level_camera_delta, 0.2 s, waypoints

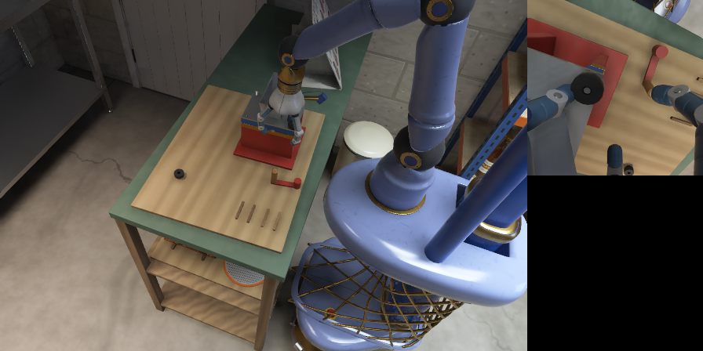R 98 771 764, -1 100 0, -45 0 -89, 85, tips 0 -51 147, 43 25 147, -43 25 147. Base. Camera 938, 5 79 61, 100 -6 0

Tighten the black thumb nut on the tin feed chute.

R506498506500501499489t500501500i491495500m509495500 B500500500
